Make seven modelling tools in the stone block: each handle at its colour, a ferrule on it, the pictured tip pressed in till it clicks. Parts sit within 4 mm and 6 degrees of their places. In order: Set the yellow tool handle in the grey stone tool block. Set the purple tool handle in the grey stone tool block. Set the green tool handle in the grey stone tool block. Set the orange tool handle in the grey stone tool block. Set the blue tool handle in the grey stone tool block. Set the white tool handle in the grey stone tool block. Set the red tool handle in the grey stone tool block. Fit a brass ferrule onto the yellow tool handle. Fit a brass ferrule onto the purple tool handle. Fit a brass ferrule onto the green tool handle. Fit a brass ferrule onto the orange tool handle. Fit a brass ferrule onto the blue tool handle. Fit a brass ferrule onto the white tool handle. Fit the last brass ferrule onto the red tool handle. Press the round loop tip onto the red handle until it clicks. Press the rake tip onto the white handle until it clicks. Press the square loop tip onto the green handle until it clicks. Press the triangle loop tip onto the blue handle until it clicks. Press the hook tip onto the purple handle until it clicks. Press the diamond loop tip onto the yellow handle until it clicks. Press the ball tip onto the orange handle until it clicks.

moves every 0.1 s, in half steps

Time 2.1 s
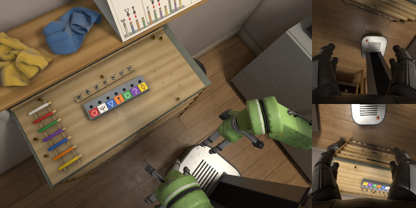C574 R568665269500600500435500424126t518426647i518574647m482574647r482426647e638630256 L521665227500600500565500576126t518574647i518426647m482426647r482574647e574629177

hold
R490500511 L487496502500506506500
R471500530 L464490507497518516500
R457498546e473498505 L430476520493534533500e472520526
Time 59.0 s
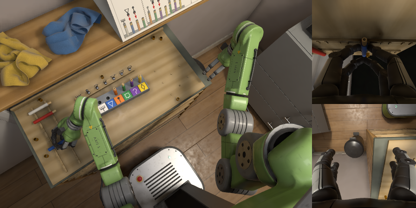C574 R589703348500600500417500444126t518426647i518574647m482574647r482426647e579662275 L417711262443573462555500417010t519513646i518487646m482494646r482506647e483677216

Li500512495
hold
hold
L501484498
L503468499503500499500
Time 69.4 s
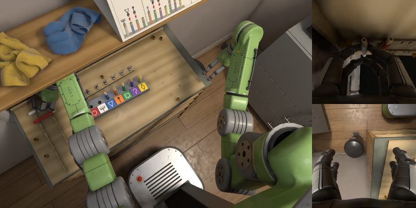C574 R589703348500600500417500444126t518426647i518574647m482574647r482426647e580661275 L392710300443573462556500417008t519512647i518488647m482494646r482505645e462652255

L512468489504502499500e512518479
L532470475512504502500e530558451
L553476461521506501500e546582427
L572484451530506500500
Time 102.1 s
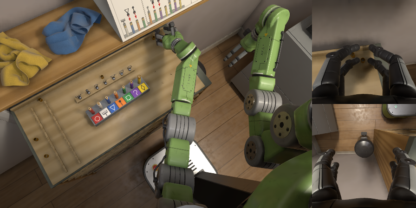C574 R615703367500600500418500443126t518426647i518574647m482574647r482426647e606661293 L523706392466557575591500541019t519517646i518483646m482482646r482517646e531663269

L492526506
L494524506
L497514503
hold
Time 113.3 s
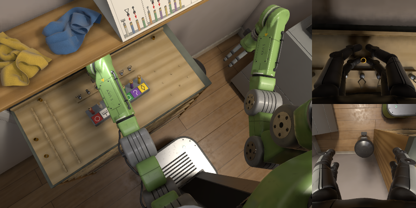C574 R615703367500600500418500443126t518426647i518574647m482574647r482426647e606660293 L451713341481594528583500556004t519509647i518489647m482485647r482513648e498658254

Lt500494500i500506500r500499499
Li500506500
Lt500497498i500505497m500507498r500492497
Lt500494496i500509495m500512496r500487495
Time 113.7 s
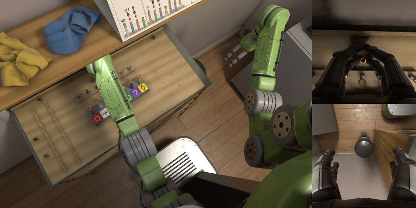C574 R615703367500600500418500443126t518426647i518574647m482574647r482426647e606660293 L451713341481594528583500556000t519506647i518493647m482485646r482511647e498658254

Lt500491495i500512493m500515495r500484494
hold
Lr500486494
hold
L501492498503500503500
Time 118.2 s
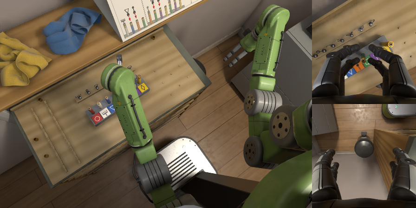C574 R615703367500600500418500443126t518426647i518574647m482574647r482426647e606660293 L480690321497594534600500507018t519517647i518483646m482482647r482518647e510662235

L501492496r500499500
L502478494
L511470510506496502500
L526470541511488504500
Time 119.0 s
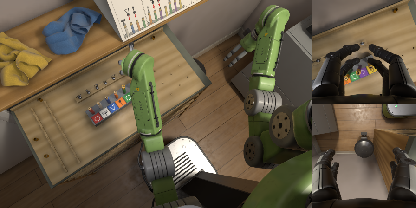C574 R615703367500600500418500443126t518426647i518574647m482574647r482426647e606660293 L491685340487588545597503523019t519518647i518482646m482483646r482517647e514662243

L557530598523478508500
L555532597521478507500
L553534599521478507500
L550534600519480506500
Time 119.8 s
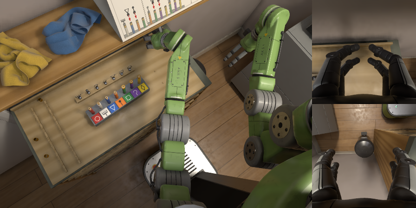C574 R615703367500600500418500443126t518426647i518574647m482574647r482426647e606660293 L511700384464574557585502552019t519518647i518482646m482483646r482517647e527658271

L520534560510490501500
L511526536
L503516516504498501500
hold
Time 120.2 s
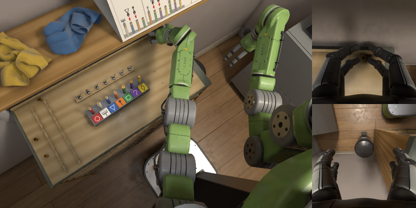C574 R615703367500600500418500443126t518426647i518574647m482574647r482426647e606660292 L513706393460571558582501557019t519518647i518482646m482483646r482517647e530652280

L501500498
hold
hold
L496510501e497484508
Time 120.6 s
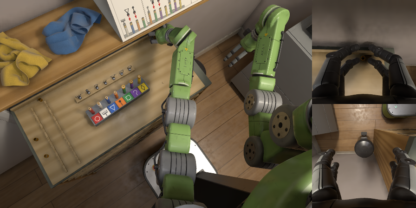C574 R615703367500600500418500443126t518426647i518574647m482574647r482426647e606660293 L514706394460571558583500556019t519518647i518482646m482483646r482517647e530652280

L492522504
L492526506
L492524504
L496512501
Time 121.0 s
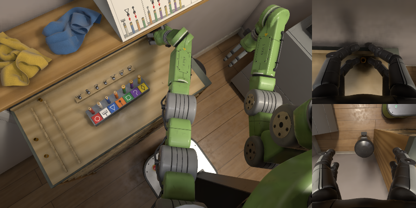C574 R615703367500600500418500443126t518426647i518574647m482574647r482426647e606660292 L512712395460571558582501557019t519518647i518482646m482483646r482517647e529650283

hold
L499498496
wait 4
L499496496
hold
hold
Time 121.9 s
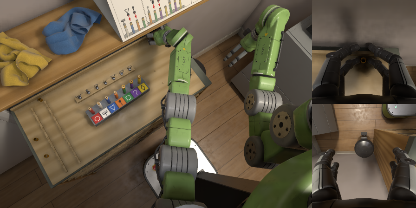C574 R615703367500600500418500443126t518426647i518574647m482574647r482426647e606660292 L512712395460571558583500556019t519518647i518482646m482483646r482517647e529650284

hold
Lt500494500i500505500m500504500r500495500
hold
Lt500494500i500505500m500504500r500494500
Lt500494500i500505500m500505500r500494500
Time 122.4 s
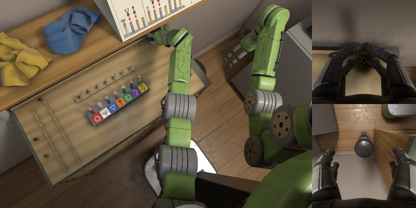C574 R615703367500600500418500443126t518426647i518574647m482574647r482426647e606660292 L512712395460571558583500556007t519511647i518487647m482486647r482513647e529650284

Lt500495500i500505500m500501500r500499500
Lt500494500i500505500m500500499
Li500505500r500500499
Lt500499500i500503500m500502500r500497499
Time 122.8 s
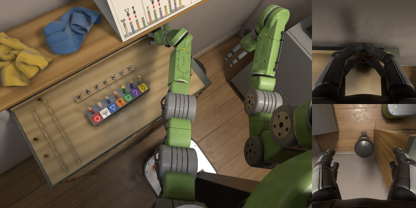C574 R615703367500600500418500443126t518426647i518574647m482574647r482426647e606660292 L512712395460571558583500556000t519506647i518492647m482485646r482513647e529650284

Lt500497498i500505497m500507498r500492497
Lt500493496i500510495m500512496r500487495
Lt500491495i500512493m500515494r500485493
Li500512494
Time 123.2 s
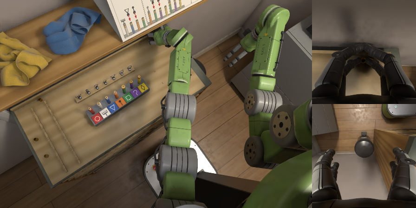C574 R615703367500600500418500443126t518426647i518574647m482574647r482426647e606660292 L512712395460571558583500556000t519505646i518493646m482487647r482511646e529650284

Lr500486494
hold
L496488492500502500500
L493472485500506500500e492532474
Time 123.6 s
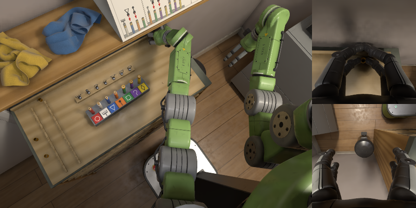C574 R615703367500600500418500443126t518426647i518574647m482574647r482426647e606660292 L512711395461571558583501555000t519504646i518493646m482487647r482510646e529650283

L484458467501512498500e482566447
L475452445501520498500e472582429
L465448429502528501500
L458450414502534501500
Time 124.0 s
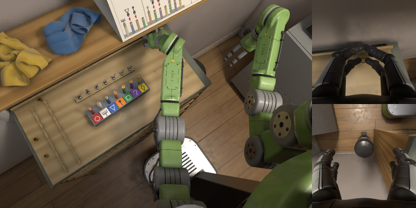C574 R615703367500600500418499443126t518426647i518574647m482574647r482426647e606660292 L506701383471570565591500541000t519505646i518493646m482487647r482510646e524665268

L453450402500540500500
L449452396500544500500
L447456395499546502500
L447460395497546501500
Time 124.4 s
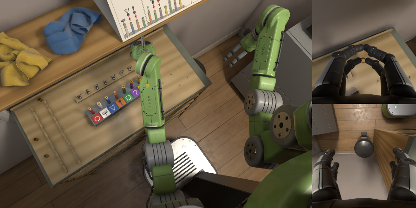C574 R615703367500600500418499443126t518426647i518574647m482574647r482426647e606660293 L496691362492570571599500511000t519505646i518493646m482487647r482510646e515674248

L447460395498544499500
L448460393498544499500
L448462393498546499500
L446464393498548499500
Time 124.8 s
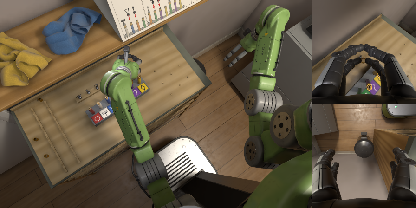C574 R615703367500600500418499443126t518426647i518574647m482574647r482426647e606660293 L486683340515570569598501478000t519505646i518493646m482487647r482510646e509674235

L445468395499548497500
L447474395499546497500
L448484400498544499500
L458496418498536499500
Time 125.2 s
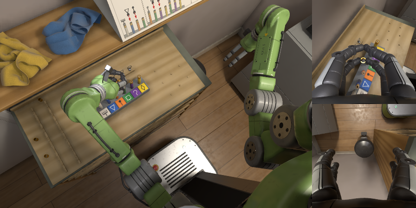C574 R615703367500600500418500443126t518426647i518574647m482574647r482426647e606660293 L476679318536570561586501449000t519505646i518493646m482487647r482510646e502669230

L471510442498526499500
L485520470498514499500
L495524490
L501516498
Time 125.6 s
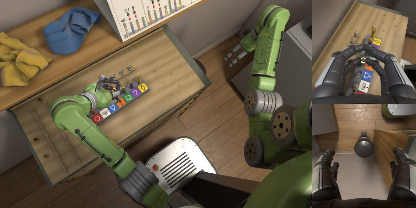C574 R615703367500600500418500443126t518426647i518574647m482574647r482426647e606660293 L474683313541570558581500442000t519505646i518493646m482487647r482510646e500668228

L501506498
hold
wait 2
L501502496
L501504496
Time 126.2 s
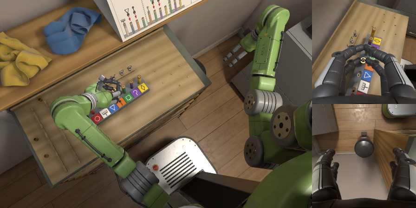C574 R615703367500600500418500443126t518426647i518574647m482574647r482426647e606660293 L474683313541571557581500442000t519505646i518493646m482487647r482510646e500669228

L501506496
L501508496
L501510496
L501512498
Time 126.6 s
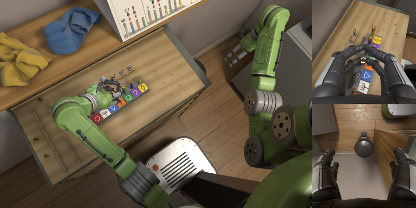C574 R615703367500600500418500443126t518426647i518574647m482574647r482426647e606660293 L474685312541571557581500442000t519505646i518493646m482487647r482510646e500670228

L501512498
L501510498
L499510497
L499510497
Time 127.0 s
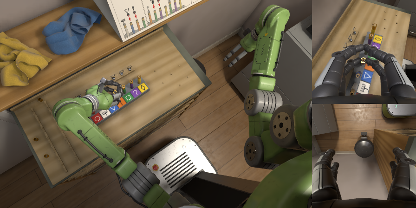C574 R615703367500600500418500443126t518426647i518574647m482574647r482426647e606660293 L474688313541571557581500442000t519505646i518493646m482487647r482510646e501671227

L501506498
hold
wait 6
Lt500494497i500509496m500513495r500488495
Lt500502499i500501499m500506498r500495498
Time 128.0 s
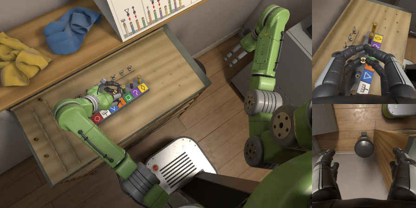C574 R615703367500600500418500443126t518426647i518574647m482574647r482426647e606660293 L474689313541571557581500442000t519505646i518493646m482487647r482510646e501671227

Lt500510500i500492500m500499499r500504499
Lt500512501i500489501m500496500r500507500
Lm500496500r500507500
hold
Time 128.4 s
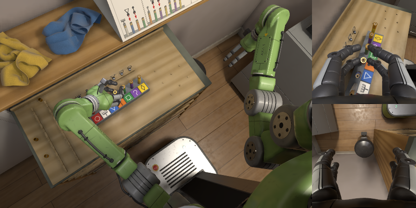C574 R615703367500600500418500443126t518426647i518574647m482574647r482426647e606660293 L474689313541571557581500442015t519516647i518484646m482484646r482516646e501671227

Lr500501500
hold
L498494495r500499500
L490484486
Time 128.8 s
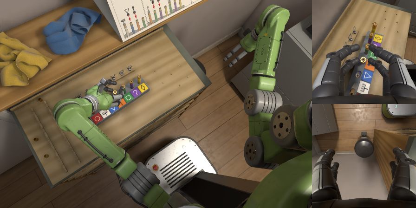C574 R615703367500600500418500443126t518426647i518574647m482574647r482426647e606660293 L473688312541571557581500442019t519517647i518483647m482482647r482518646e501671227

L469476481502492501500
L441474480503480499500
L415478482504468499500
L395486485506458500500
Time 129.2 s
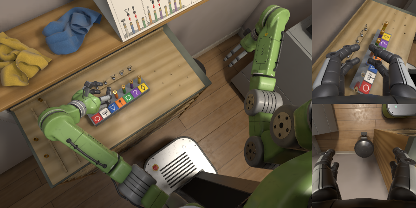C574 R615703367500600500418500443126t518426647i518574647m482574647r482426647e606660293 L459683309531569565590500456019t519517647i518483647m482482647r482517646e498669226

L385498490506452500500
L382510491508448501500
L384522492508446501500
L387528491508446503500
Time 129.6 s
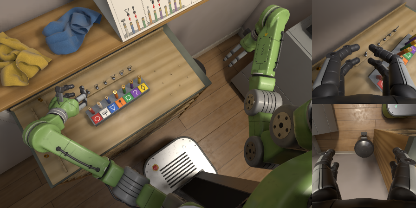C574 R615703367500600500418500443126t518426647i518574647m482574647r482426647e606660293 L434686308506565575600500491019t519518647i518482647m482482647r482517646e493672225

L387532491509446503500
L387538491509444503500
L388542493508444503500
L390544494507446504500
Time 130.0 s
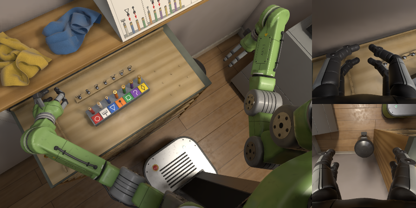C574 R615703366500600500418500443126t518426647i518574647m482574647r482426647e606660293 L409694307477561576596500529019t519518647i518482647m482482647r482517646e490675225

L398548497507450504500
L409550500507456504500
L432544502505466504500
L459532503503480503500
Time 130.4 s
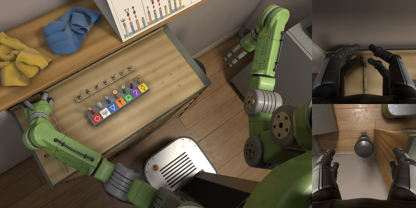C574 R615703367500600500418500443126t518426647i518574647m482574647r482426647e606660293 L391704307456558569584500554019t519518647i518482647m482482647r482517646e486677227

L482518504501490503500
L495508502
hold
hold
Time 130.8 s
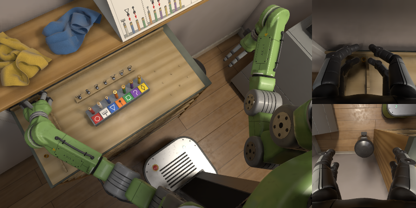C574 R615703366500600500418500443126t518426647i518574647m482574647r482426647e606660293 L389706307454558568583500556019t519518647i518482647m482482647r482517646e485678228

hold
hold
L497510503
L494520506
L493526508
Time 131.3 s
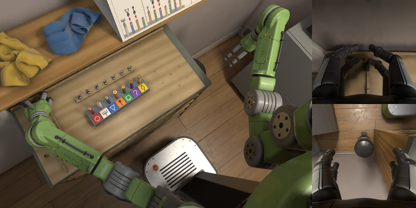C574 R615703367500600500418500443126t518426647i518574647m482574647r482426647e606660293 L388708308454557568583500556019t519518647i518482647m482482647r482517646e485678229

L496524507
L497514503
hold
hold
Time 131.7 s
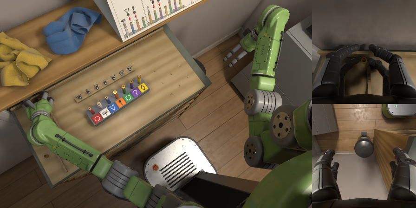C574 R615703367500600500418500443126t518426647i518574647m482574647r482426647e606660293 L387712309454558568583500556019t519518647i518482647m482482647r482517646e484678229

hold
Lt500496500i500503500m500503500r500498500
Lt500494500i500505500m500505500r500496500
Lt500494500i500505500m500505500r500496500
Lt500494500i500505500m500505500r500496500
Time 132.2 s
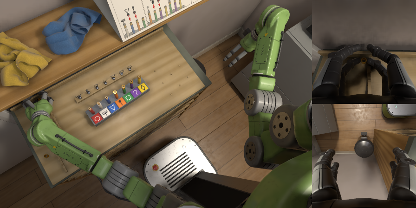C574 R615703367500600500418500443126t518426647i518574647m482574647r482426647e606660293 L387712309454557568583500556010t519512647i518486647m482486647r482515646e484678229

Lt500494500i500505500m500505500r500496500
Lt500494500i500505500m500500499r500501500
Li500505500m500500499r500501500
Li500505500
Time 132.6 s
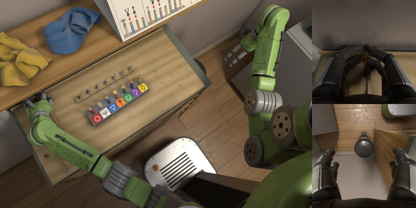C574 R615703367500600500418500443126t518426647i518574647m482574647r482426647e606660293 L388712309454557568583500556000t519506647i518491647m482486647r482515647e484678229

Lt500497498i500504498m500506498r500494498
Lt500493496i500508495m500511496r500489496
Lt500490495i500512493m500515494r500485494
hold
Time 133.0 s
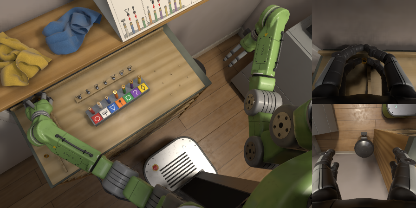C574 R615703367500600500418500443126t518426647i518574647m482574647r482426647e606660293 L388712309454557568583500556000t519504646i518493646m482489646r482514647e484678229

Lm500513495r500486494
hold
L503496499
L509480499500502500500
L522462497500508500500
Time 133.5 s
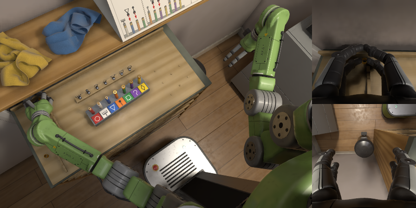C574 R615703367500600500418500443126t518426647i518574647m482574647r482426647e606660293 L388710309454558568583500555000t519504646i518493646m482489646r482513646e484678229

L550446496500522500500
L576438494501536498500
L596440493501546498500e519502481
L604444493501550498500
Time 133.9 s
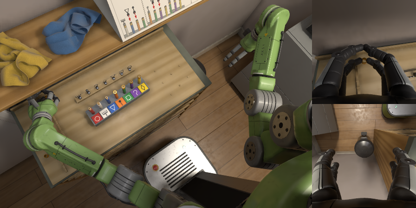C574 R615703366500600500418500443126t518426647i518574647m482574647r482426647e606660293 L403699309470558576593500536000t519504646i518493646m482489646r482513646e488678226

L608450495500552500500
L609452495500554500500
L611454496501556498500
L611454496501556498500
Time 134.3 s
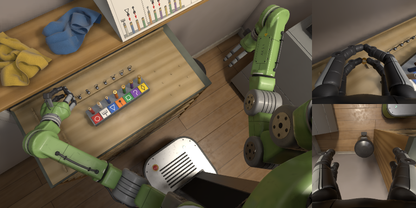C574 R615703367500600500418500443126t518426647i518574647m482574647r482426647e606660293 L427688308499558582600501500000t519504646i518493646m482489646r482513646e492676223

L611458496501556498500
L614460495501556498500
L613464497499556497500
L609474497499554497500
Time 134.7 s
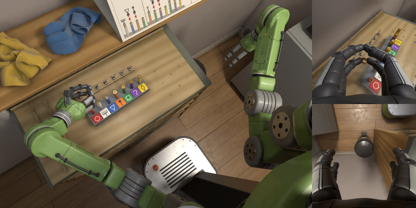C574 R615703367500600500418500443126t518426647i518574647m482574647r482426647e606660293 L451680307530558576593501463000t519504646i518493646m482489646r482513646e495672224

L588490496501544498500
L563508496501532498500
L534520499499518497500
L513524498499508497500
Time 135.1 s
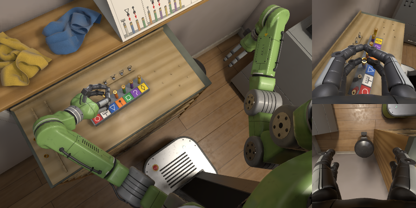C574 R615703367500600500418500443126t518426647i518574647m482574647r482426647e606660293 L465681306547558567582501443000t519504646i518493646m482489646r482513646e497670224

L503516497
hold
hold
L501498498
hold
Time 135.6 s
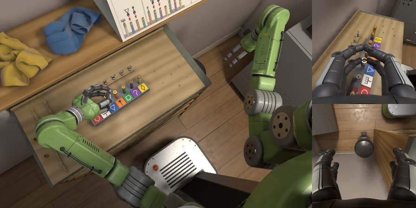C574 R615703367500600500418500443126t518426647i518574647m482574647r482426647e606660293 L465683306548558566581500441000t519504646i518493646m482489646r482513646e497671224

L498502499
L498506499
L498508499
L499508497
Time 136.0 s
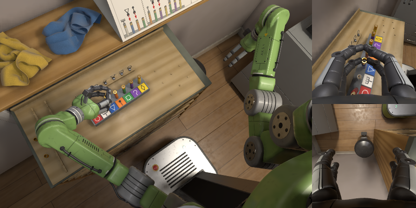C574 R615703367500600500418500443126t518426647i518574647m482574647r482426647e606660293 L465685307548557566581500441000t519504646i518493646m482489646r482513646e496671225

L501508498
L501510498
L501512498
L501510498
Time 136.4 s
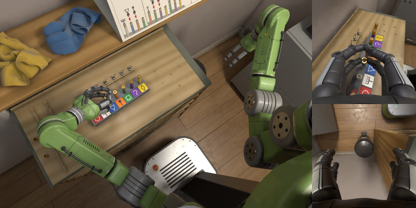C574 R615703367500600500418500443126t518426647i518574647m482574647r482426647e606660293 L465687307548557566581500441000t519504646i518493646m482489646r482513646e497672224

L501510498
L501510498
hold
hold
